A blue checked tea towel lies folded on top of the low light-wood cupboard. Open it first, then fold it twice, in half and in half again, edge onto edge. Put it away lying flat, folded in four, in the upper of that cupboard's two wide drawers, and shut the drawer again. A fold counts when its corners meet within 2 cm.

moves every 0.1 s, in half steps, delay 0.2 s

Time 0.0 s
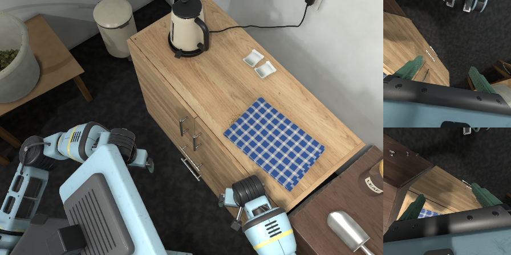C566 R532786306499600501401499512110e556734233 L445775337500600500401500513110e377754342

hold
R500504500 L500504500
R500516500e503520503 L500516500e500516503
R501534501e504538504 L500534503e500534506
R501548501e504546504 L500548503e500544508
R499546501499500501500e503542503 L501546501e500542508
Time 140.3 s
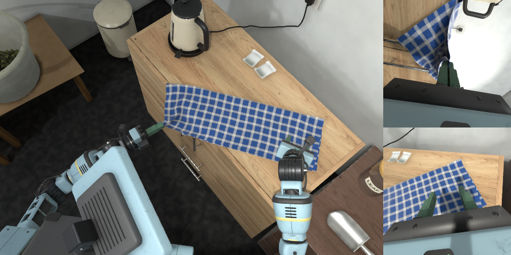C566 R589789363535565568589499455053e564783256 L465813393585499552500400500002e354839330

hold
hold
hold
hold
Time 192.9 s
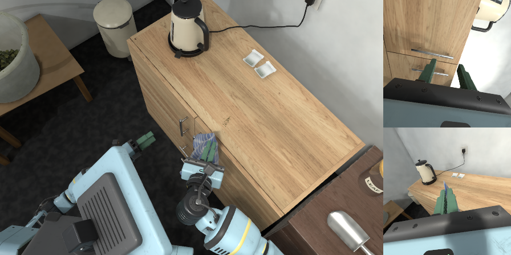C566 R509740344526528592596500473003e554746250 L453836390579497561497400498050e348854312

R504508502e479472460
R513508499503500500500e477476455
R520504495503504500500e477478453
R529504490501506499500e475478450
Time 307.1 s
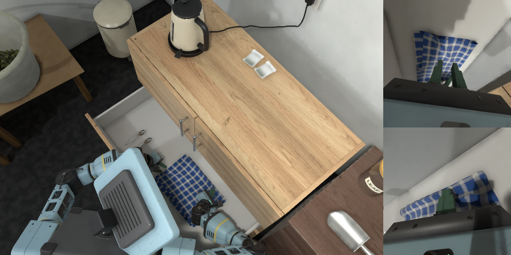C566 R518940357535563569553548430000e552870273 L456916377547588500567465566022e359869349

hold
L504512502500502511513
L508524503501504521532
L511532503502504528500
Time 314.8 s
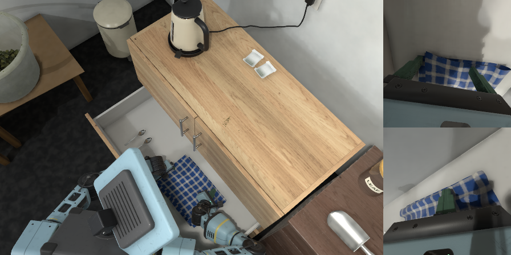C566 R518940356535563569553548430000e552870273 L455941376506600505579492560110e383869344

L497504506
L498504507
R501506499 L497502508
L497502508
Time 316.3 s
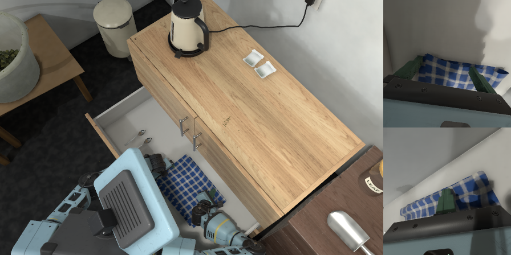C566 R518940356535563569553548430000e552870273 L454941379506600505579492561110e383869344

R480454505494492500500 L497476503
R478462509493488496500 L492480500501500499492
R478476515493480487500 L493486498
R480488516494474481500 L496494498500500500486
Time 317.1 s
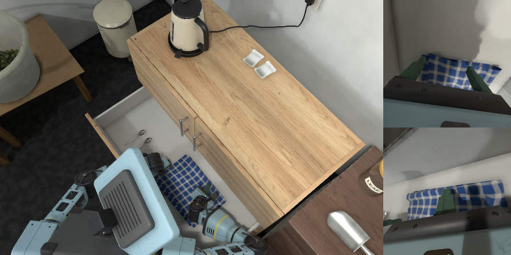C566 R511930360527564572575533442000e553866276 L452936379507600505579491561091e379868347

R478496521494470479500 L494498497
R478498521494470479500 L493498498500502503494
R481498521494470479500 L493498498
R480498519492470480500e499488525 L494498500500500500494
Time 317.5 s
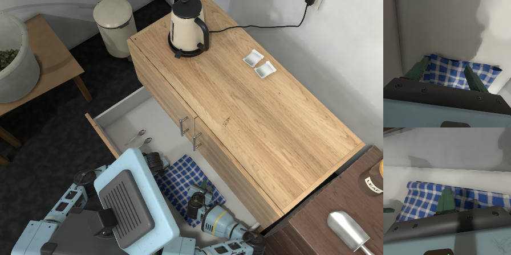C566 R507929364522565573589518457000e553866280 L451935379506600505579492561085e378867347

R480496519491470478500 L492500500
R478496521492470477500 L493500498499500501494
R478498521494470479500 L494498497
R480498519492470480500 L493498498499500501495
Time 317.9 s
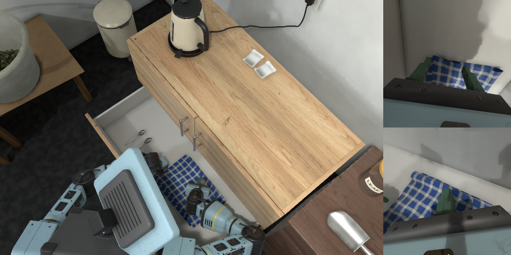C566 R502928369515566574598498481000e552864285 L449935379505600505579493560067e377867347

R480496519492470480500 L492500500
R480498519492470477500 L494500500499500501494
R480498519492470477500 L494500497
R480498519492470480500 L493500498499500501494
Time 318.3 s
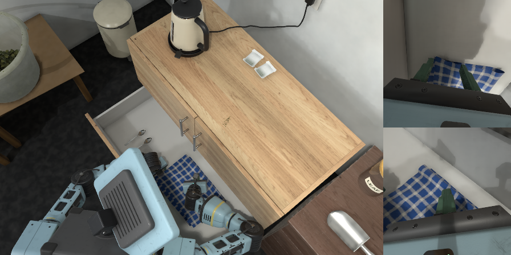C566 R497928374509568573598481505000e551863290 L448935378504600504580494560056e376867348

R482498519492472480500 L494500500
R479500522494472481500 L494500500499500501486
R471504536497480491500 L490500498
R463508548500490503500 L487502498499500501484
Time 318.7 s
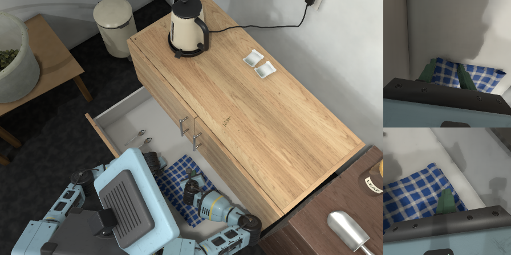C566 R493927378505570571590467527000e549861296 L447935378503600503580496560043e375867348

R459512558501496507500 L487504498
R460512560503496509500 L489504500499500501486
R459512558503496509500 L489506500498500504500
R461512555503496509500 L489506500498500504494
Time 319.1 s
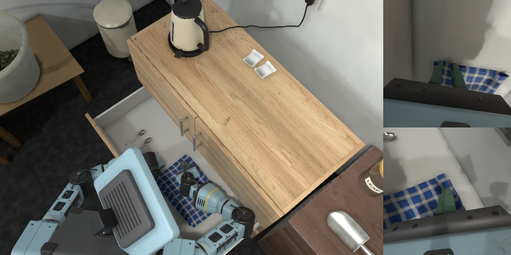C566 R485929389498570571588467534000e544862304 L444935378502600502580497560013e373868348

R470510544 L492504500
R482506528501498504500 L494502500
R490502512
hold
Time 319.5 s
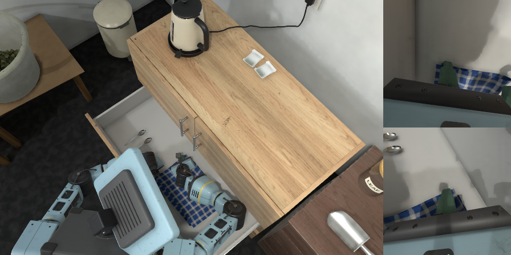C566 R478932399494569572589471536000e536865311 L442936378500600501580499560000e372868348

R500500500
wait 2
Le501480510
Le501466518
L499500501e502462520
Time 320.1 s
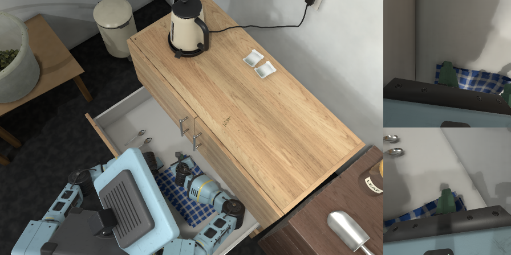C566 R477932401492569572589472536000e535866312 L442936378500600501580499560000e372868348

Le504464519
Le505462517
Le507462516
hold
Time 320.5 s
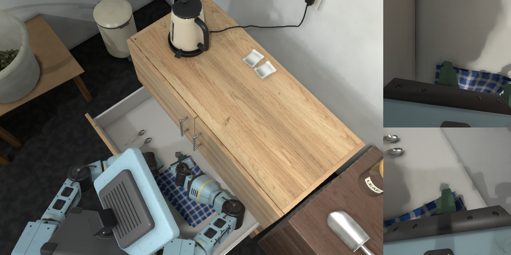C566 R477932400492569572589472536000e535866312 L442936378500600501580499560000e372860352

Le504488504
hold
hold
hold
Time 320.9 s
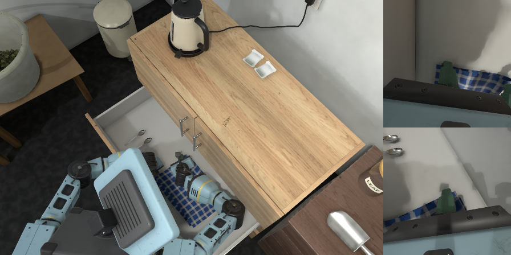C566 R477932400492569572589472536000e535866312 L442936377500600501580499561000e373855354

R503508503 L500508497
R507516507 L500514497
R508522506 L499518496499500501500
R508520506 L499516496
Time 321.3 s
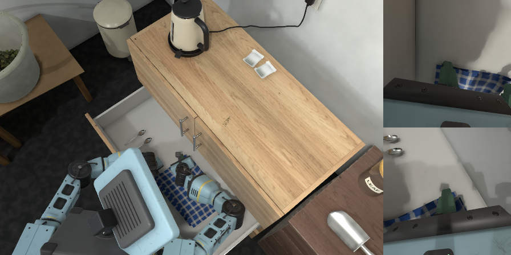C566 R477932401492569572589472536000e534866312 L442937377500600501580499561000e374855354

R508518506 L502514496
R505516506 L502512496499500499500
R503510503 L500508497
hold
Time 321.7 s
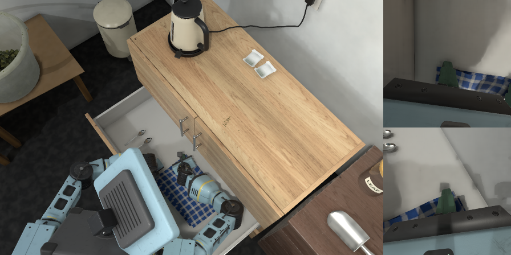C566 R479937402492569572589472536000e533867312 L442940376500600500580500561000e375857353

hold
hold
R501504499 L500504500
R501508499 L500506500
R500510500 L500506500
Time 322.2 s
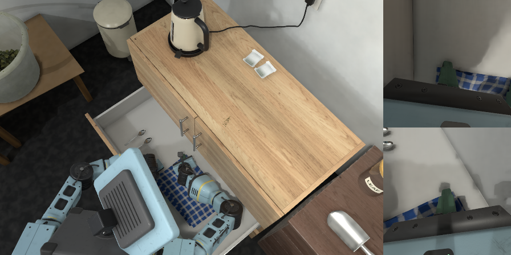C566 R479938403492569572589472536000e533868312 L442941376500600500580500561000e375858353

R499508501 L500506500
R500506500
R500506500 L500506500
L500504500
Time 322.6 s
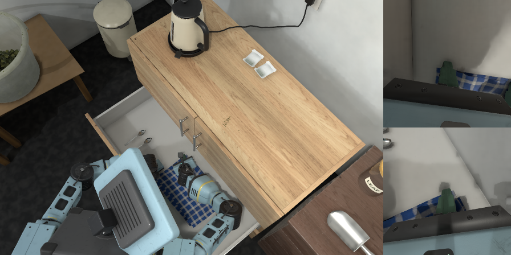C566 R479940403492569572589472536000e532869312 L442942376500600500580500561000e375859352

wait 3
R503504500
R506504500
R507504502
R510504502
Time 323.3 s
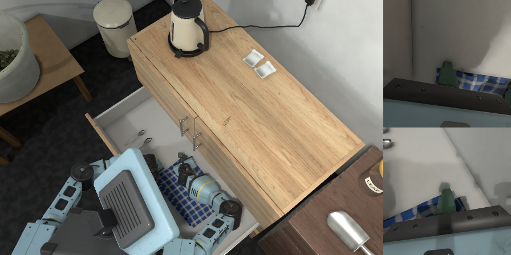C566 R479940403492569572589472536000e532869312 L442942376500600500580500561000e375859352

R511504503
R511504503
R510504502
R510504502
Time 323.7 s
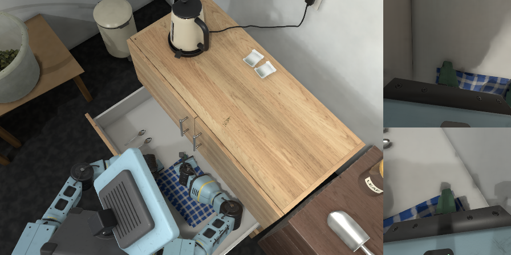C566 R481940403492569572589472537000e533869312 L442942376501600500580500561000e375859352

R510504502
hold
hold
hold
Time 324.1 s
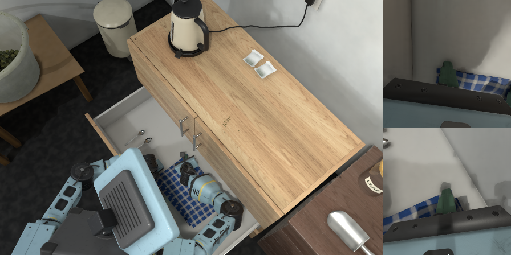C566 R482940403492569572589472537000e533868312 L442942376501600500580500561000e375859352

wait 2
L497502500
hold
R503502500 L500502500
R501502499
R497502497 L500502500
R494502497
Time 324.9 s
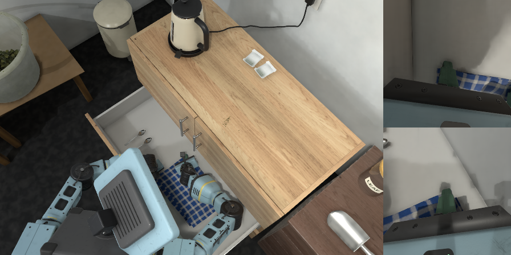C566 R482940403492569572589472537000e533868312 L442942376501600500580500561000e375859352

R493502496
R493502496
R493502496
hold
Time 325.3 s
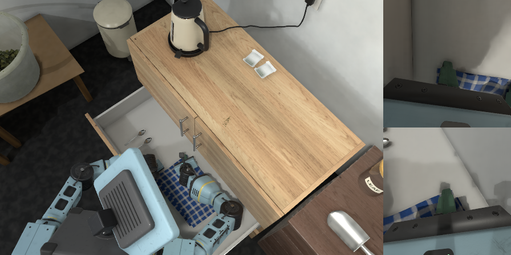C566 R481940403492569572589472536000e533868312 L442942376500600500580500561000e375859352

hold
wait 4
R497486503490498495500
R494474505480498491500
R494476505475498488500
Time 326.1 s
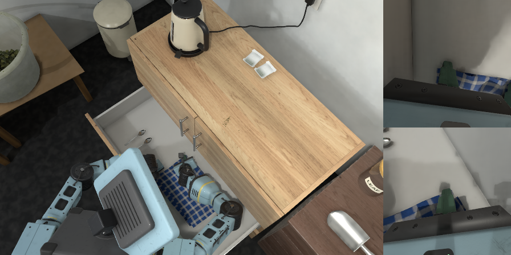C566 R480940402492569572589472536000e533869312 L442942376500600500580500561000e375859352

R497492503469498485500
R498498504468498483500
R498498504468498483500
R499498501465498483500
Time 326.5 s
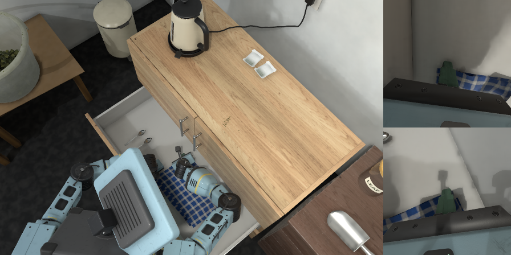C566 R479936403498581559586471543000e530861320 L442942376500600500580500561000e375859352

R497498503467498485500
R497498503474498486500
R499500501482498490500
R500500500
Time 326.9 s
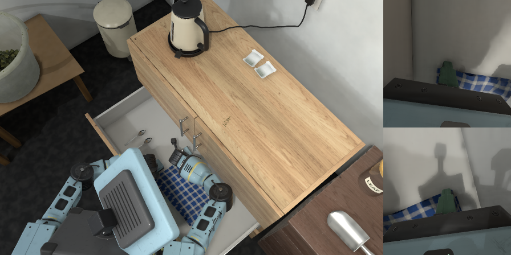C566 R479936404508592537581473551000e521855329 L442942376500600500580500561000e375859352

hold
R500500500500500500500 L500500500
hold
hold
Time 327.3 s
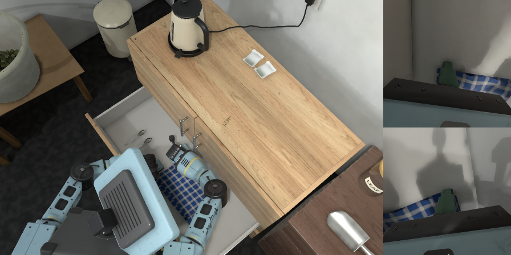C566 R479936404512595530579473554000e517855331 L442942376500600500580500561000e375859352

R501510501 L500502500
R501520501
R501522501
R501520501
R501512501
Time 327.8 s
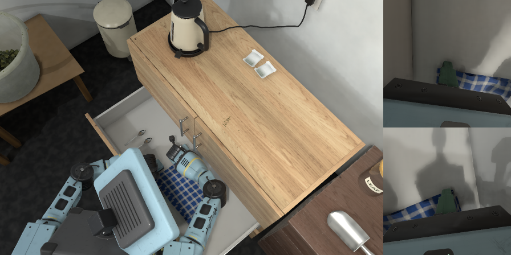C566 R479938404512595530579473554000e516856331 L442942376500600500580500561000e375859352

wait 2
R500500500
hold
R500502500
R500504500
R500506500
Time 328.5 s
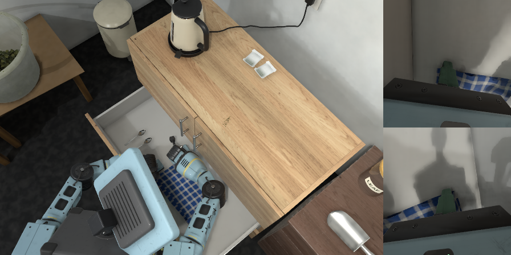C566 R479940404512595530579473554000e515857331 L442942376500600500580500561000e375859352

R500506500
R500504500
R500504500
R501506499
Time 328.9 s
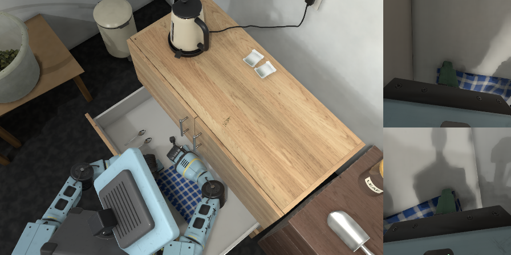C566 R479941404512595530579473554000e515858331 L442942376500600500580500561000e375859352

R506506497
R509506497
R509504497
R510506496
R510506496
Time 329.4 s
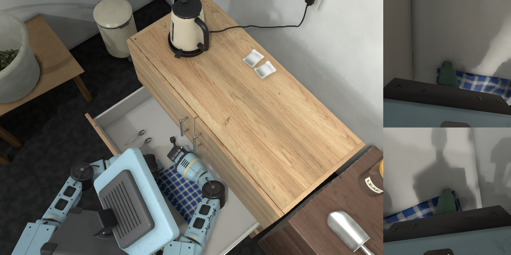C566 R480941404512595530579473554000e516858331 L442942376501600500580500561000e375859352

R511506498
R511506498
hold
hold
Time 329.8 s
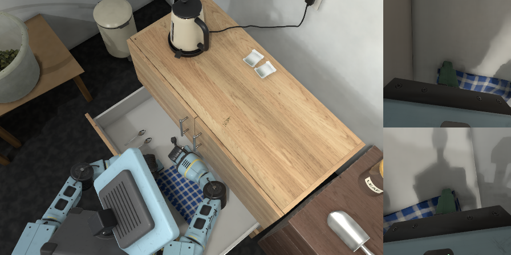C566 R481941404511595530579473555000e517858330 L442942376501600500580500561000e375859352

hold
R501502499
R504502499
R506500497
R507500496
R504500496
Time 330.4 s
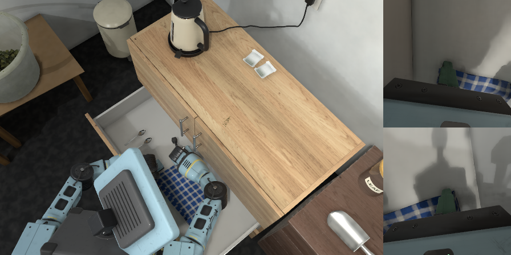C566 R482941403512595530579473554000e517857330 L442942376500600500580500561000e375859352

R504500496
R504500496
R504498496
hold
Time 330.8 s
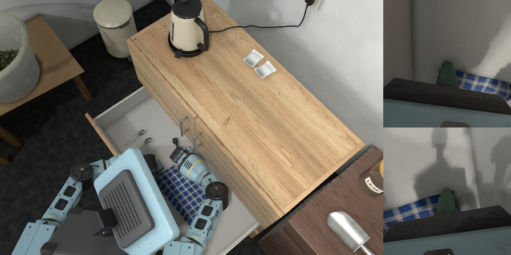C566 R483941402512595530579473554000e519857329 L442942376500600500580500561000e375859352

hold
hold
R499488499 L500486500
R499474496 L503472500
R498470489503500500500 L511462498
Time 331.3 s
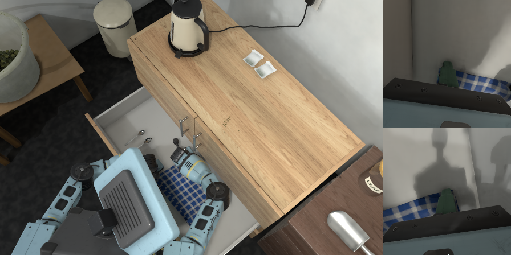C566 R483941402512595530579473554000e520857329 L442942376500600500580500561000e375859352

R495474483507500502500 L522462491497500497500
R494476476507500502500 L529460490496500493500
R492478474507500502500 L531460490496500493500
R494482479507500502500 L527466491497500494500
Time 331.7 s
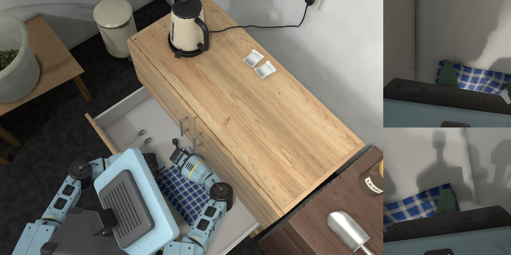C566 R483935399511594532580472554000e524854328 L444935375501600499580500561000e374855354

R496488484 L519476494497500494500
R497494491503502500500 L509488497
hold
R500500500500500500500
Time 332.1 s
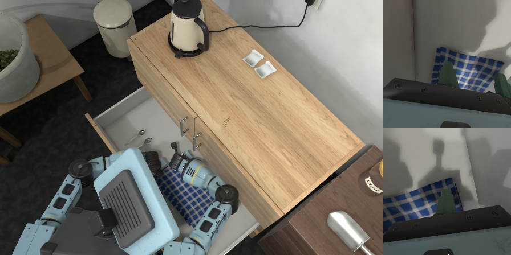C566 R481931395510593536580470552000e529853325 L450928373506600497579497561000e375853354

hold
R503500497
R516504485
R531506471
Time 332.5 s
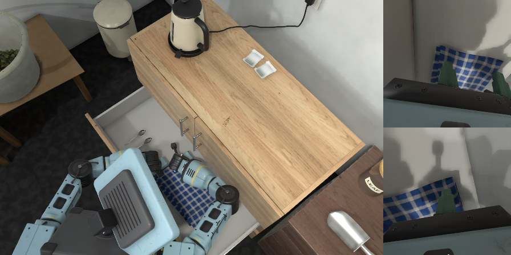C566 R481931394511592537580470552000e529853325 L450927373507600496579497561000e375853354

R545508460
R550510453
R550514453
R544516462
